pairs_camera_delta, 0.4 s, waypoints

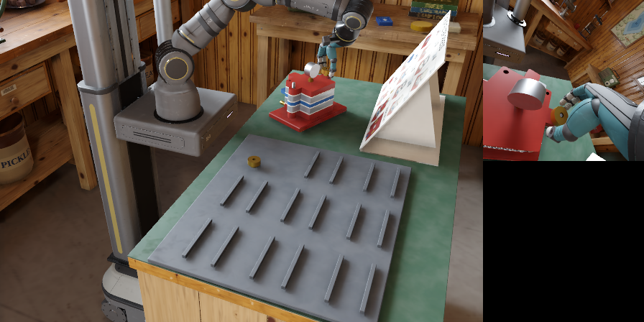R 245 -262 1369, 1 84 55, -31 -52 80, 45, tips 13 10 104, 17 68 105, 3 68 105. Base. Camera 657, -1 -84 -55

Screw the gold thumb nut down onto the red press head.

position x=+0 y=+0 z=-1 rotation rx=-0.1 ry=-3.3 rz=-2.1 grip=-1 thumb thumb_x=+0 thumb_y=+0 thumb_z=+0 index index_x=+0 index_y=+0 index_z=+0 middle middle_x=+0 middle_y=+0 middle_z=+0 | base forward=+0 left=+0 turn_left=+0.0
